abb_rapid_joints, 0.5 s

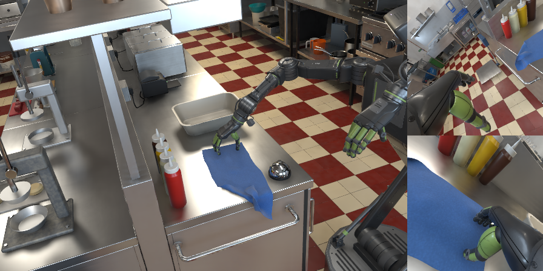R joints 87 50 -100 79 62 -49 49, 629 -328 915, 2 0 -100, 99 -12 2, 70, tips 14 4 124, 21 89 126, 4 89 125, -13 90 121, -27 89 109. L joints 124 63 -82 113 91 -96 50, 422 271 1230, 0 0 -100, -100 0 0, 96, tips 15 12 123, 21 -106 124, 4 -106 125, -13 -107 122, -28 -104 102. Torso joints 428. Camera 1050 969 1836, -20 -83 -52, -94 31 -12
T_ROB_R: MoveAbsJ [87.3,50.1,-100.2,78.8,62.0,-48.8,49.2], vmax, fine, tool0;
T_ROB_R: g_MoveTo 70.3;
T_ROB_R: Set_thumb [14.0,3.7,124.1];
T_ROB_R: Set_index [21.3,88.7,125.6];
T_ROB_R: Set_middle [3.9,89.3,125.2];
T_ROB_R: Set_ring [-12.6,89.8,121.5];
T_ROB_R: Set_little [-26.9,89.0,109.2];
T_ROB_L: MoveAbsJ [124.2,63.3,-81.5,112.8,91.1,-96.0,49.5], vmax, fine, tool0;
T_ROB_L: g_MoveTo 96.0;
T_ROB_L: Set_thumb [15.1,12.0,123.1];
T_ROB_L: Set_index [21.1,-105.6,124.2];
T_ROB_L: Set_middle [4.0,-106.2,125.3];
T_ROB_L: Set_ring [-12.6,-106.9,121.5];
T_ROB_L: Set_little [-28.1,-104.4,102.2];
Set_torso [428.1];

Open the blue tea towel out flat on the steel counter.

T_ROB_R: MoveAbsJ [87.9,44.3,-101.4,79.5,59.6,-50.4,54.1], vmax, fine, tool0;
T_ROB_R: g_MoveTo 69.3;
T_ROB_R: Set_thumb [16.6,5.4,124.6];
T_ROB_R: Set_index [21.3,88.8,125.6];
T_ROB_R: Set_middle [4.0,89.2,125.3];
T_ROB_R: Set_ring [-12.6,90.0,121.5];
T_ROB_R: Set_little [-27.0,91.0,108.6];
T_ROB_L: MoveAbsJ [124.2,63.2,-81.5,112.7,91.1,-96.1,49.5], vmax, fine, tool0;
